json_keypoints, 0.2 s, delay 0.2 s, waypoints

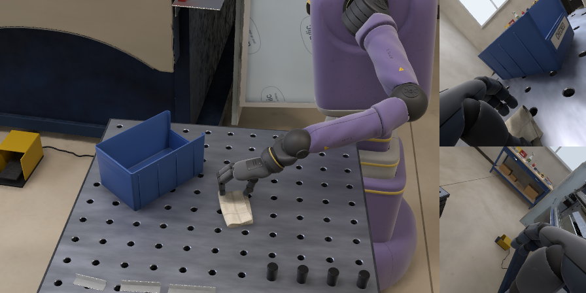R 412 37 1144, 0 0 -100, 100 0 0, 83, tips 17 -11 104, 26 92 107, 7 92 107. L 357 696 831, 23 4 -97, -92 -30 -23, 47, tips 17 -14 107, 26 -76 106, 7 -76 106. Camera 218 1809 1815, 13 -79 -60, -98 -18 2
{"right": {"points": [411.6, 36.9, 1263.5, 360.7, 36.8, 1143.4, 463.3, 36.8, 1143.7], "thumb": [16.7, -10.8, 104.2], "index": [26.3, 91.8, 106.6], "middle": [7.2, 91.8, 106.6]}, "left": {"points": [329.7, 690.7, 948.2, 326.0, 685.4, 823.7, 388.1, 705.8, 839.1], "thumb": [16.6, -13.5, 106.6], "index": [26.3, -76.3, 106.5], "middle": [7.2, -76.3, 106.5]}}

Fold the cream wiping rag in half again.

{"right": {"points": [412.5, 37.4, 1263.4, 361.1, 37.3, 1143.4, 463.7, 37.3, 1143.3]}, "left": {"points": [324.3, 701.2, 953.9, 329.4, 698.8, 831.6, 374.0, 713.4, 842.7], "thumb": [16.6, -22.3, 105.6], "index": [26.3, -64.4, 106.5], "middle": [7.2, -64.4, 106.5]}}
